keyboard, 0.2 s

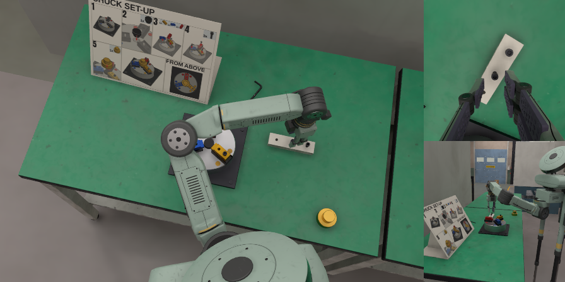R 277 1327 501, -1 100 -1, 28 0 -96, 32. Base. Camera 2256, 1 94 34, 100 -1 0

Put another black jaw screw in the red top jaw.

> d1 f1 q1
